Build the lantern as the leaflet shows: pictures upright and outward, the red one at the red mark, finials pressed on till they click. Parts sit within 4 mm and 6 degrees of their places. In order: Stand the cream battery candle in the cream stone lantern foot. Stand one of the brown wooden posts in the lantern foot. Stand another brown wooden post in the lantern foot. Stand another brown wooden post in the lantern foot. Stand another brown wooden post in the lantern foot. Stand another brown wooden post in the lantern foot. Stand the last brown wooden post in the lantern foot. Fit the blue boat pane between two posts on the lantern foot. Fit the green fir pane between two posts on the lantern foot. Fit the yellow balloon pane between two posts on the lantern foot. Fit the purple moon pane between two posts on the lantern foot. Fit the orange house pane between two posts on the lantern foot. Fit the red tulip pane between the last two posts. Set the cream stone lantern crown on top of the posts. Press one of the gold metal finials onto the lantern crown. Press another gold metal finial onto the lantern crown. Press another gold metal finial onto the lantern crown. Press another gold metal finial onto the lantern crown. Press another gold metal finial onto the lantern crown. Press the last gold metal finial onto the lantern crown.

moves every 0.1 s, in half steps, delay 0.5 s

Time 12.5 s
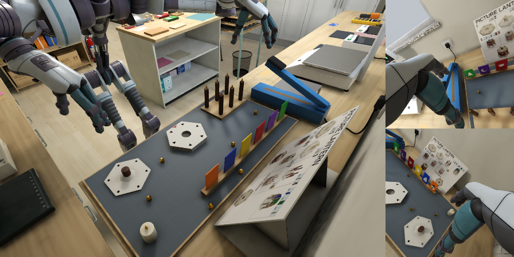C541 R423577355500600500590500455119t521486652i530630654m506630655e290499390 L553575461500600500410500544119t521514652i530370654m506370654e542564579

hold
R505504495500502500500t500501501i500499501m500498500
R511510488500504500500t500505501i500495501m500495500
R519520477500508500500t500508501i500492501m500492500
R527528467500510500500t500511501i500492500m500490500
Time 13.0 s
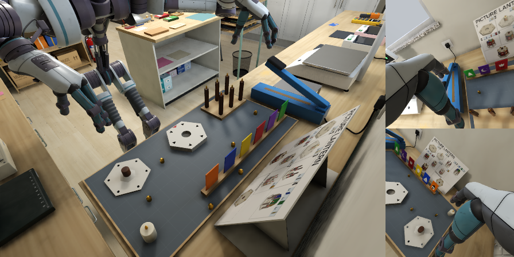C541 R423577355500600500590500456119t521486652i530630654m506630655e290499390 L553575461500600500410500544119t521514652i530370654m506370654e542564579

R535536454500514500500t500511501i500495499m500489500
R544542443500518500500i500497498m500489500
R546546440498520500500i500496499m500490500
R545546437498520500500t500502498i500493499m500495500
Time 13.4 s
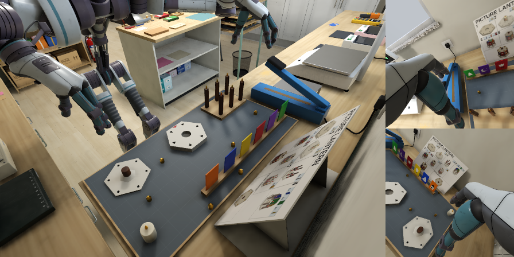C541 R425579353500600500589500454112t521490653i530621656m506625654e293497389 L553575461500600500410500544119t521514652i530370654m506370654e542564579

R544546439498520498500t500505499i500491500m500495500
R542548439498520498500t500508500i500496500m500495500
R542550439498520500500t500504500i500496500
R545548437498518500500t500504500i500497500
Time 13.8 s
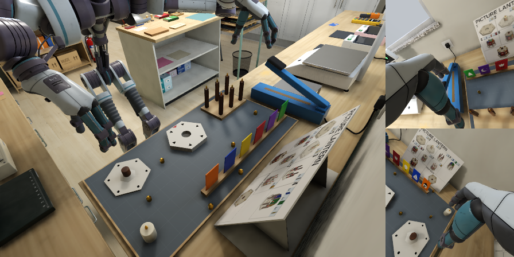C541 R432586344499600501584501445091t521502654i530615655m506613654e303493386 L553575461500600500410500544119t521514652i530370654m506370654e542564579

R547546436498518498500t500502500i500498500
R545546435498520498500t500509500i500494500m500496500
R544546439498520500500t500501500i500499500m500499500e576528478
R544548443496520499500i500501500m500501500e562546473
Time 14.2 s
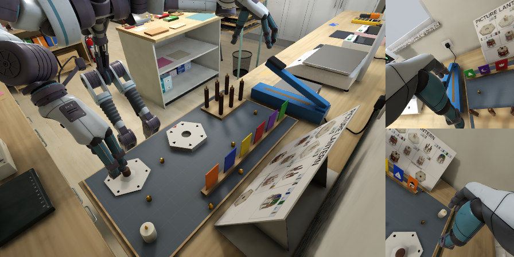C541 R440595332499600501576501435078t521508653i530607655m506606654e320491381 L553575461500600500410500544119t521514652i530370654m506370654e542564579

R538552450496516499500t500497500e546558472
R528556459498514500500e532566474
R518556471498510498500e524556480
R509552483e519540487
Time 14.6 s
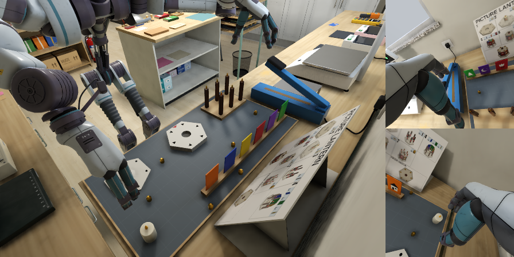C541 R450605319500600502566501425068t521514653i530602655m506603655e336494376 L553575461500600500410500544119t521514652i530370654m506370654e542564579

R505538493e514524492
R502526498
R502512500
R500506500
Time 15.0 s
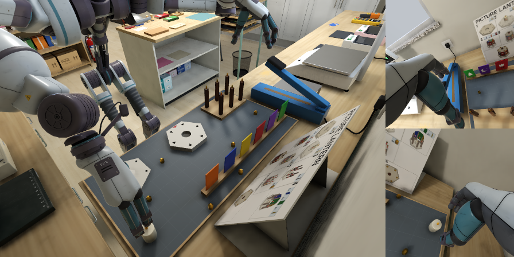C541 R457617310499600501557501418072t521512653i530604655m506604654e348507370 L553575461500600500410500544119t521514652i530370654m506370654e542564579

hold
hold
R500504500
R502508500
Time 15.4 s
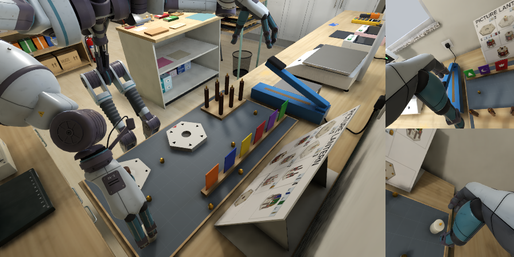C541 R458623309500600500557500418072t521512653i530604655m506604654e350510369 L553575461500600500410500544119t521514652i530370654m506370654e542564579

R502516500
R504522501
R506534501500502502500
R508544502e510534492
R507548503e498550487
R504548503
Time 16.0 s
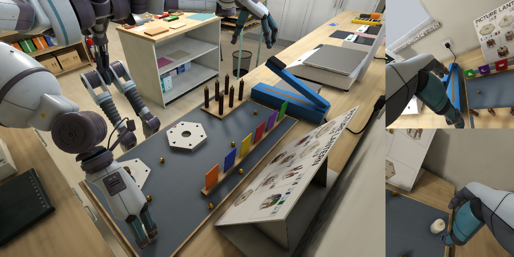C541 R458624309500600500557500418072t521512653i530604655m506604654e351511369 L553575461500600500410500544119t521514652i530370654m506370654e542564579

R502540500
R502534500
R502520500
R504512503
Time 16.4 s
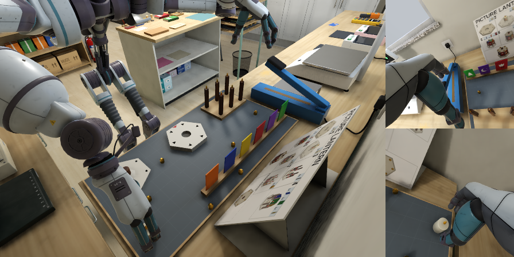C541 R459629309500600500556500417072t521512653i530604655m506604654e353514368 L553575461500600500410500544119t521514652i530370654m506370654e542564579

hold
R500502500
hold
hold
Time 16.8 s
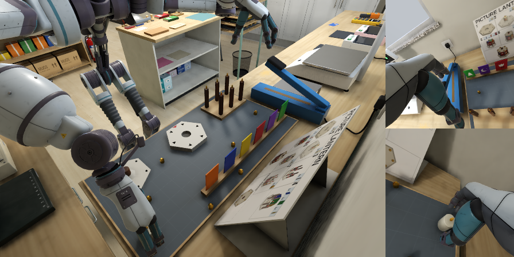C541 R460638309499600500556500417072t521512653i530604655m506604654e354522366 L553575461500600500410500544119t521514652i530370654m506370654e542564579

hold
Rt500504500i500497500m500497500
Rt500505500i500495500m500495500
Rt500505500m500495500
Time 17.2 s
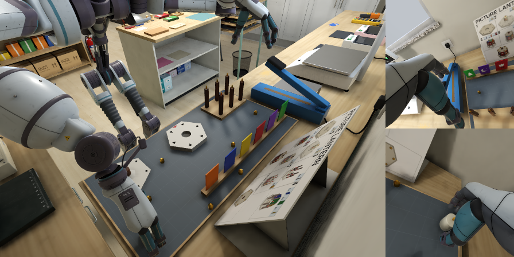C541 R460640310500600500556500417072t521512653i530604655m506604654e355522366 L553575461500600500410500544119t521514652i530370654m506370654e542564579

Rt500504500i500495500m500495500
Rt500504500i500495500m500495500
Ri500495500m500495500
Rt500504500i500495500m500495500
Rt500504500i500495500m500495500
Rt500504500i500495500m500495500
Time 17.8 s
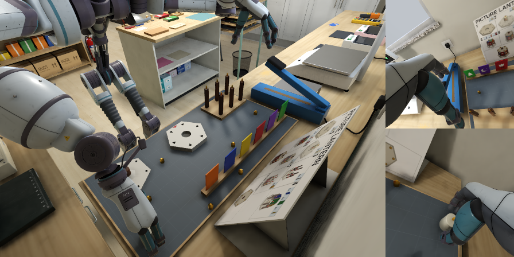C541 R460640310500600500556500417063t522517653i530600655m506599655e355522366 L553575461500600500410500544119t521514652i530370654m506370654e542564579

Rt500504500i500495500m500495500
Rt500505500i500495500m500495500
Rt500505500i500495500m500495500
Rt500505500i500495500m500495500
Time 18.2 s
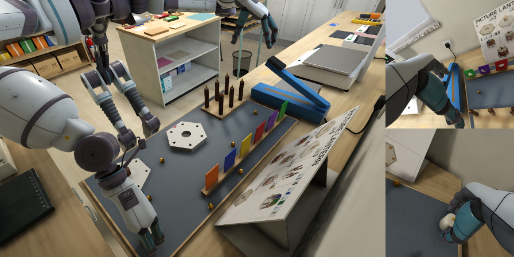C541 R460640310500600500556500417052t522521653i529593655m506593655e355522366 L553575461500600500410500544119t521514652i530370654m506370654e542564579

Rt500505500i500495500m500495500
Rt499505500i500494500m500495500
Rt499500500i500497500m500499500
Rt500507498i500496499m500498499
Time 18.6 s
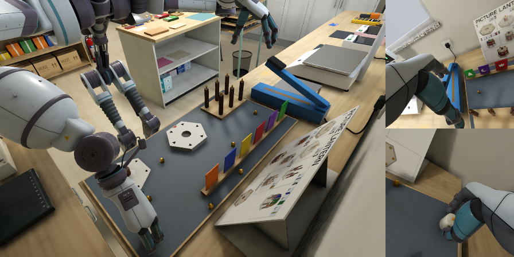C541 R460640310500600500556500417040t522526654i529587655m506586655e355522366 L553575461500600500410500544119t521514652i530370654m506370654e542564579

Rt501514496i500493497m500497498
Rt501516496i500492497m500496498
Rt501512498i500493498
hold
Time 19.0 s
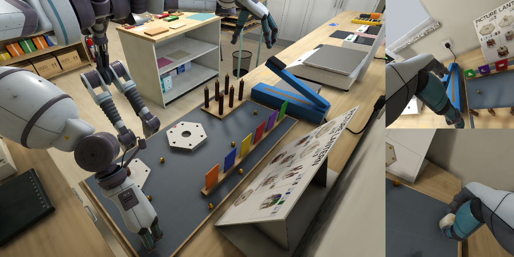C541 R460640310500600500556500417032t522530654i529582655m506582655e355522366 L553575461500600500410500544119t521514652i530370654m506370654e542564579

R500498500
R500490500
R500480500
R502462502
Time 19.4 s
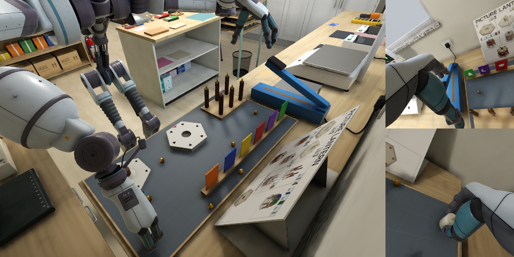C541 R460640310500600500556500417030t522532653i530581654m506582654e355522366 L553575461500600500410500544119t521514652i530370654m506370654e542564579

R501450506
R505442517500496500500
R506446532500492500500
R512460555500488500500
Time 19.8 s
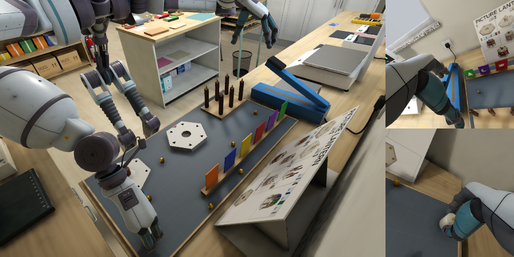C541 R460639310500600500556500417030t522531653i530581654m506582654e354522366 L553575461500600500410500544119t521514652i530370654m506370654e542564579

R517478571500486500500
R520492583502484500500
R522498588502482500500
R521498592502480500500
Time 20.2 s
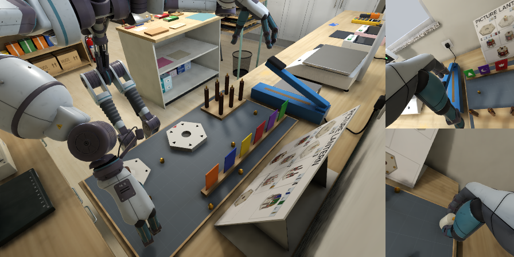C541 R461629312500600500558500418030t522531653i530581654m506582654e351515367 L553575461500600500410500544119t521514652i530370654m506370654e542564579

R518498593500480500500
R520498594500482500500
R521498592502482500500
R523500592502482500500
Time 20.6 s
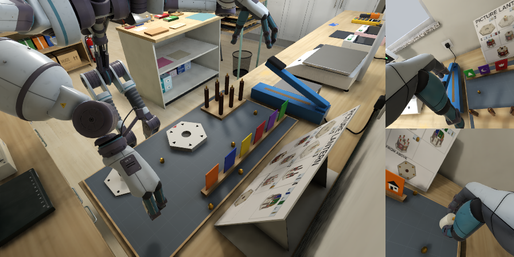C541 R464625326500600500565500424030t522531653i530581654m506582654e349512368 L553575461500600500410500544119t521514652i530370654m506370654e542564579

R525502592502480500500
R525502592502480500500
R525500590502482500500e518502500
R523500590500482500500e509520494
